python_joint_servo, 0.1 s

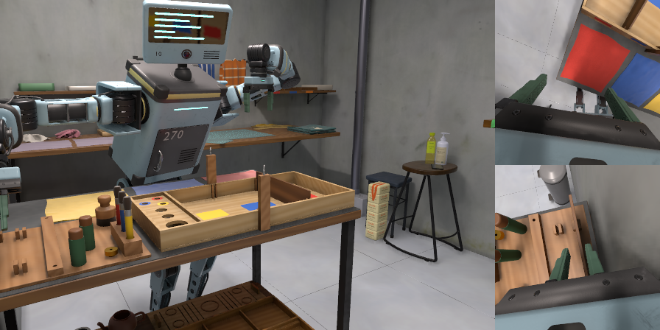R joints 110 94 -86 72 -87 55 -6, 441 -772 90, 47 -19 -86, -30 -95 5, 29. L joints 145 42 -82 119 -60 102 -107, 380 164 282, 0 0 -100, -13 -99 0, 110. Torso joints 381. Base. Camera 1330 -958 377, -65 73 -21, 74 67 -1
right.servo_j([1.911, 1.648, -1.494, 1.252, -1.526, 0.964, -0.104])
right.gripper.move(0.029)
left.servo_j([2.529, 0.738, -1.436, 2.070, -1.054, 1.779, -1.862])
left.gripper.move(0.110)
torso.move(0.381)
base.move(0.000, 0.000, 0.000)

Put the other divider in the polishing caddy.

right.servo_j([1.871, 1.638, -1.528, 1.240, -1.496, 0.894, -0.111])
